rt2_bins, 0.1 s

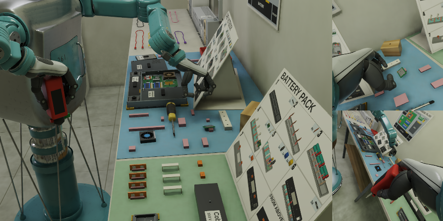R 335 -395 238, -3 15 -99, 62 78 10, 35, tips 16 13 124, 22 63 125, 5 64 125. L 625 -35 95, 11 -31 -94, -93 -36 0, 15, tips 17 -26 106, 17 -68 108, 6 -44 74. Base. Camera 818 -1144 624, -24 86 -45, 97 24 -5

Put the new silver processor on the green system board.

0 128 128 128 128 128 128 200 128 128 128 128 128 128 128 128 128 136 121 118 128 128 128 216 128 128 128 128 128 128 128 128 128 128 128 128
